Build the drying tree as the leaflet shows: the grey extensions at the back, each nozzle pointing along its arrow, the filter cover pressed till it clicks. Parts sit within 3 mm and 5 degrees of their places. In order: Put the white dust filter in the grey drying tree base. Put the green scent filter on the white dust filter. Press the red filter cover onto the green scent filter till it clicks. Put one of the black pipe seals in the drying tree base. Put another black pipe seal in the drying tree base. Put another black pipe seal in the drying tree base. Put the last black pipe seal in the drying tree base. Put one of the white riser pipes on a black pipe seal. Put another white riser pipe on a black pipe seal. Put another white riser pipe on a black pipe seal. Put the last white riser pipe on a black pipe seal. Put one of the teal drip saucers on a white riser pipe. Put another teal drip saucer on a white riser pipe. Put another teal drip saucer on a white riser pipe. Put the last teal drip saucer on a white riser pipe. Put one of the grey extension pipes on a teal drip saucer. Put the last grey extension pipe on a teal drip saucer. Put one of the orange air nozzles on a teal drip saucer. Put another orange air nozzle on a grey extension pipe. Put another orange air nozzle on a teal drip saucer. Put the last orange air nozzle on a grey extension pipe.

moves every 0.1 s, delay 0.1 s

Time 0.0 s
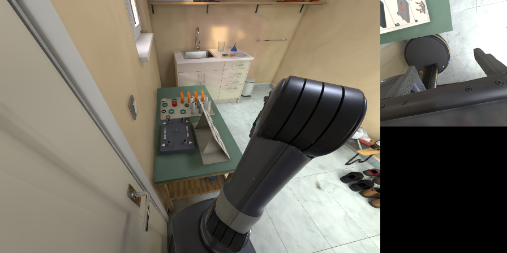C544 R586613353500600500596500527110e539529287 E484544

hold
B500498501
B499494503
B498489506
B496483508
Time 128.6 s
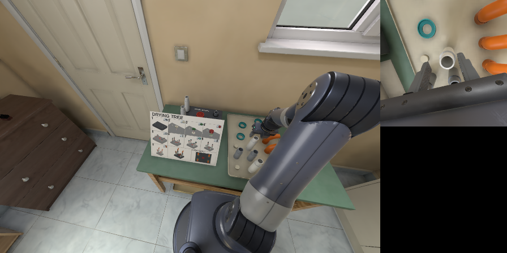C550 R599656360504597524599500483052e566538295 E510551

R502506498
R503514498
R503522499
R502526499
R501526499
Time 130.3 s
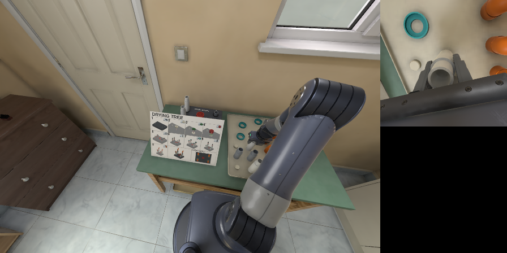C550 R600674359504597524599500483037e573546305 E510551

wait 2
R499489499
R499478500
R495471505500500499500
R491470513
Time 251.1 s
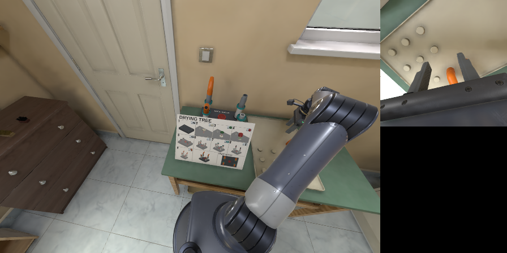C550 R643645363493600503544500590052e590556305 E510551

R545519472499487496500
R542521474499488496500
R536525477499489497500
R528526483500492497500
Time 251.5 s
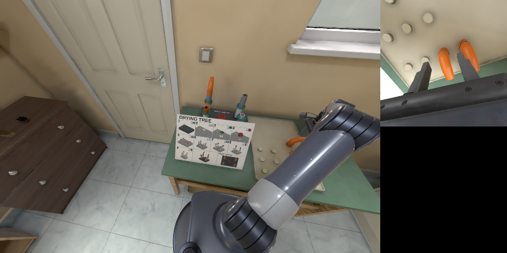C550 R662654351498600500526500597052e600564302 E510551

R518524489500495498500
R507517495500498499500
R501509498
hold
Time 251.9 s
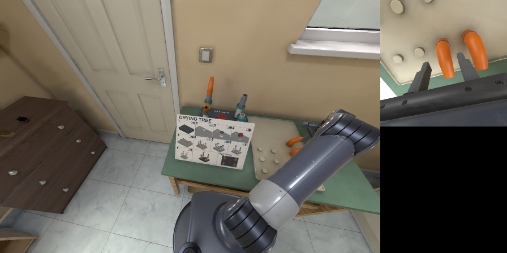C550 R669664347499600500519500598052e606571302 E510551

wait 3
R499499500
R498499500
hold
hold
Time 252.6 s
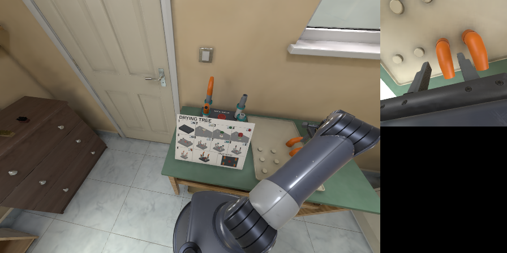C550 R669664347500600500520500598052e606571302 E510551

R499499500
hold
R499501500
R499508499500499500500
R499517499
R499529499500499500500
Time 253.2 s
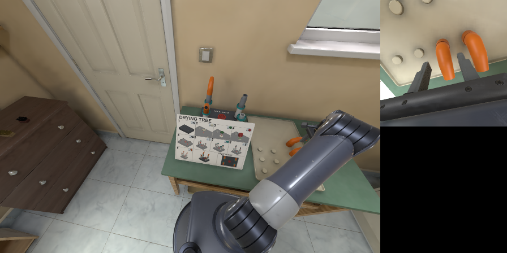C550 R668666347500600500519500598052e606571302 E510551

R500536499
R500536499
R500530499
R499521499
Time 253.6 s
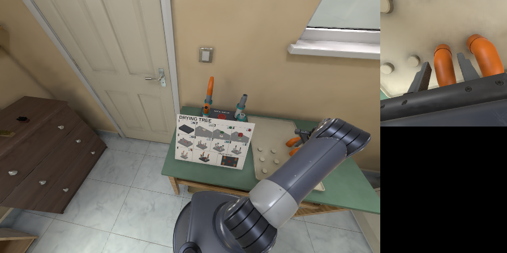C550 R668680347499600500518501598052e609579304 E510551

R499514500
R499507500
hold
hold
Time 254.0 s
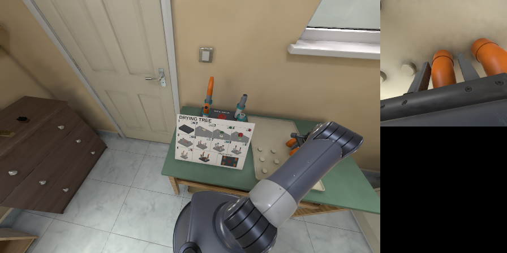C550 R668688347499600500518500598052e610583305 E510551

R500498499500500500460
R500499499500500500460
R499499499500500500460
R499499500500500499462
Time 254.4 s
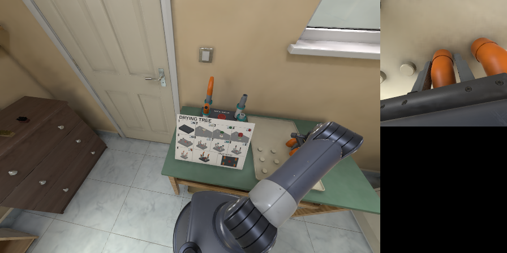C550 R668687347499600500518500598038e610583305 E510551

hold
hold
R499489499
R498477500
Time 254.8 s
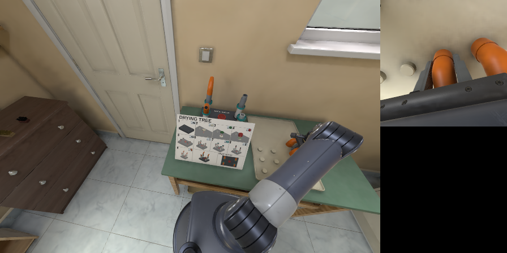C550 R668687347500600499518501598037e610583305 E510551

R494466502501503500500
R489460505500507501500
R480459510500513501500
R472460515500519500500
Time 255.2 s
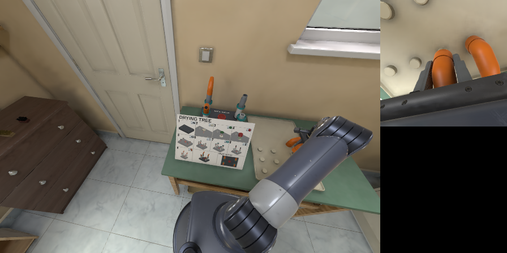C550 R666674349500600500523500597037e606574304 E510551

R465464518500523500500
R462469520500525500500
R461473521500527500500
R460475522500528501500
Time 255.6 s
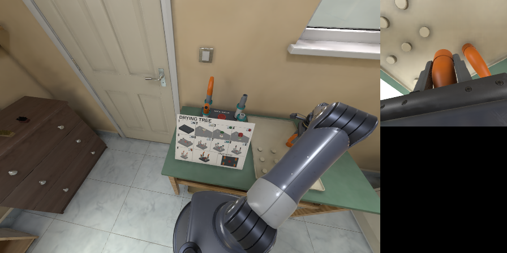C550 R652659357501600500554500584037e596562305 E510551

R460478522500528501500
R459479522500529501500
R459480522500529500500
R459481522500529500500
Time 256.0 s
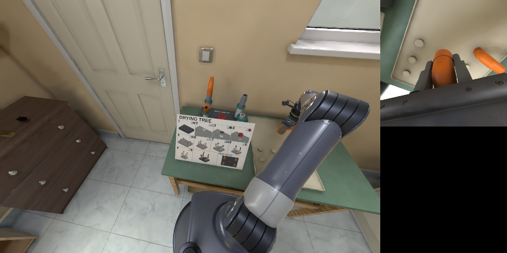C550 R635649367500600500584500554037e585555307 E510551

R459480522500528500500
R459480522500528501500
R457479524501527501500
R459481522501524500500
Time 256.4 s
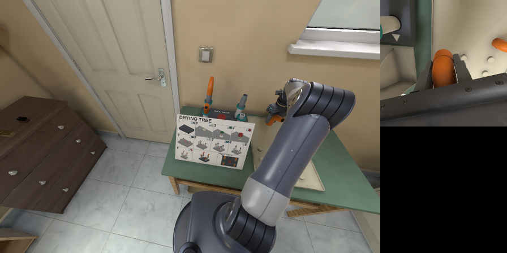C550 R617640377500600500599500513037e575551310 E510551

R462483520500519500500
R468488517500515501500
R478497511500510501500
R488504506500505500500
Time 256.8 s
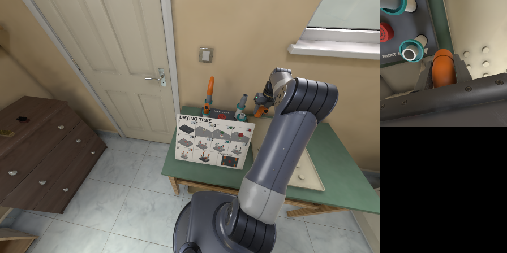C551 R601634386500600500599500483037e567549312 E510551

R495504502
R499501500
hold
hold
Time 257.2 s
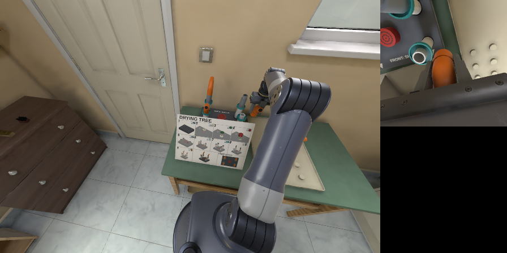C551 R597635388500600500598500479037e566550314 E510551

hold
hold
hold
R501499498
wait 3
R490501503
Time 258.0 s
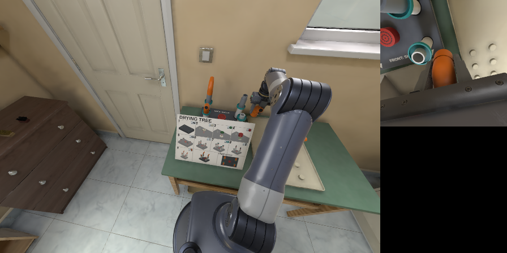C551 R598635388500600500598500479037e566550313 E510551

R480502506
R474504507
R474505507
R479505506
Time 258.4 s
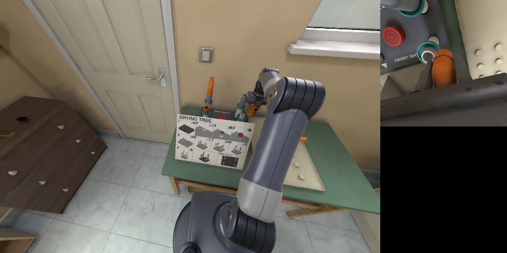C551 R591636391500600500598500479037e563550315 E510551

R486505504501501501500
R493505501
R498504499500500500500
R500505499
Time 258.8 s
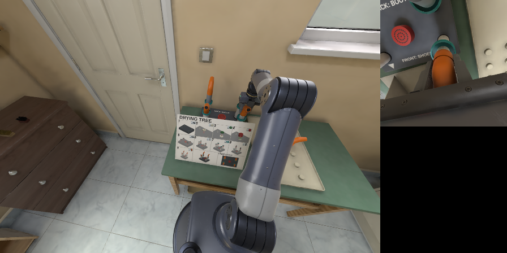C551 R584639393500600500598500478037e560551316 E510551

R501508499
R501511499
R500512499
R500511498
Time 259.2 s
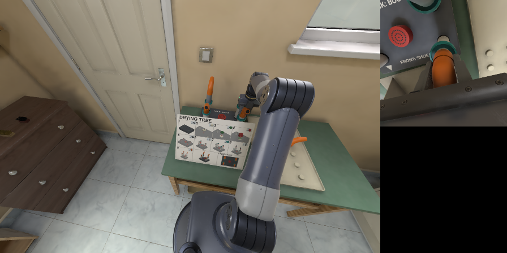C551 R584643393500600500598500479037e561552317 E510551

R500508499
R500503499
R500501499
hold
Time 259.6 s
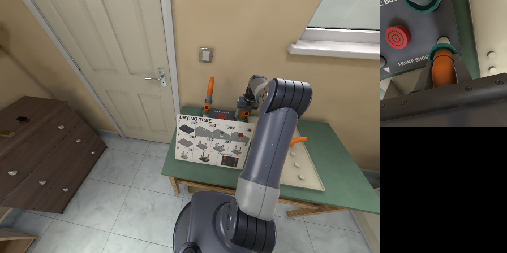C550 R584646393500600500598500479037e561553318 E510551

hold
R500499499
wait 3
R500499499500500500514
R500499499500500500513
hold
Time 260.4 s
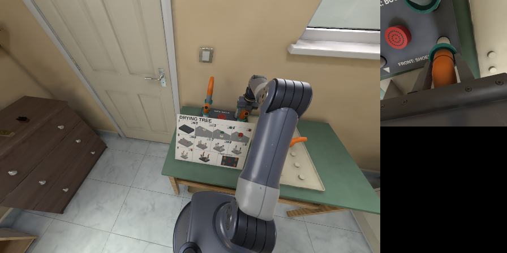C551 R584646393500600500598500479047e561553318 E510551

hold
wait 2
R500490499
R500479499
R500466498
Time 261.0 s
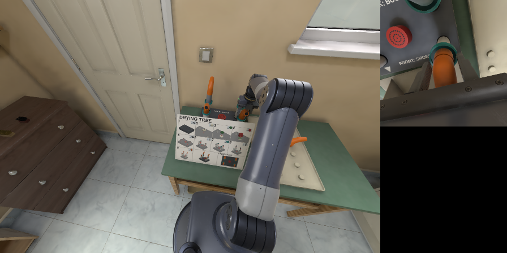C551 R584643393500600500598500479050e561553318 E510551

R501457498
R504458498500501500500
R508466497501502500505
R519480494502506500500
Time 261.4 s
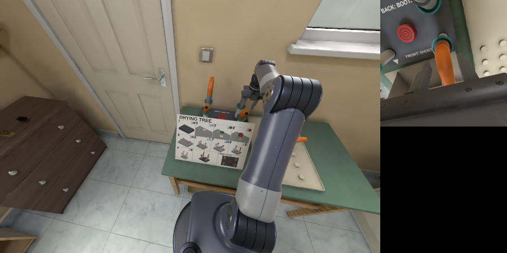C551 R585627393500600500597500478050e560548314 E510551

R531492490503511499500
R542504487504517498497
R547512486505520498500
R547517487505522497500
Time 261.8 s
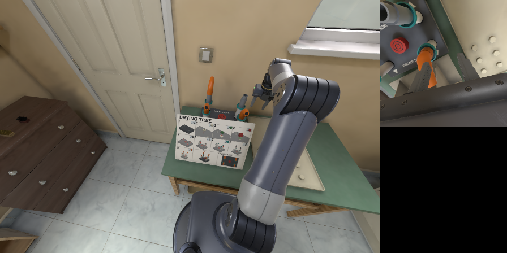C550 R600625388502600505591500459052e564546310 E510551

R547519487506524496500
R548519486506526495500
R548518485505527495500
R548519485505527494500
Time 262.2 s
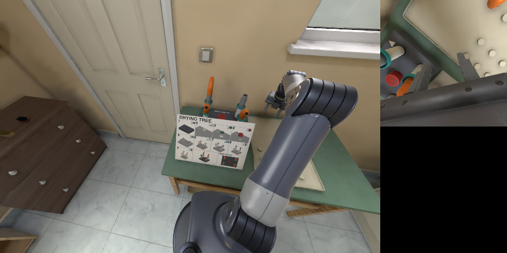C550 R621633383511599511570500428052e572547307 E510551

R547518486505527493500
R547518485504527493500
R548518484503526493500
R548518484502525493500
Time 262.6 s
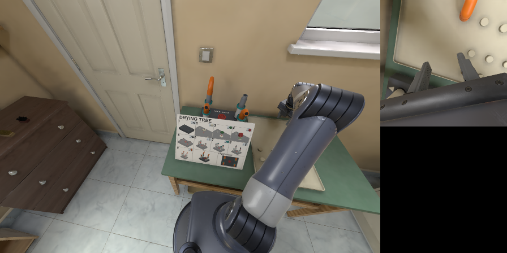C550 R642642376525596509535500406052e579551307 E510551

R547519484501525493500
R545521485501523493500
R544523485500521493500
R536524487500517494500
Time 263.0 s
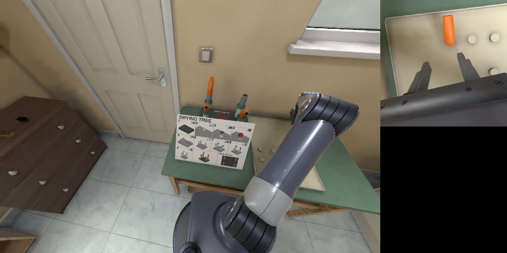C550 R662651369536593500499500400052e589560310 E510551

R527526490500514496500
R516522494500508497500
R507517497499503499500
R501508498
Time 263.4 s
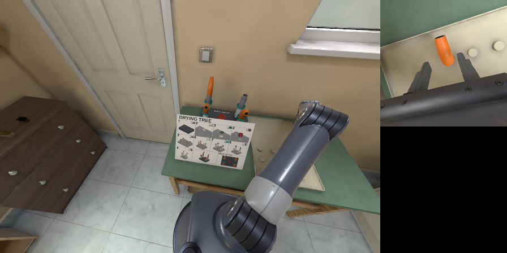C551 R672662366540591493482500402052e596572313 E510551

R500502499
R499499499501500499500
hold
hold
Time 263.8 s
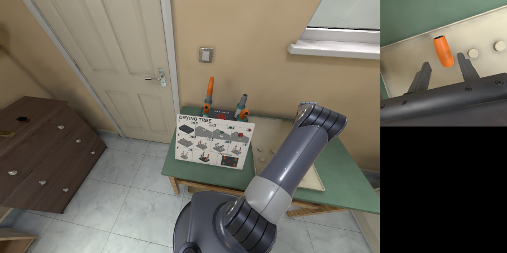C550 R673664365540591493481500402052e596573314 E510551

hold
hold
R499499500
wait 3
R498507499
R497518498
R497529498
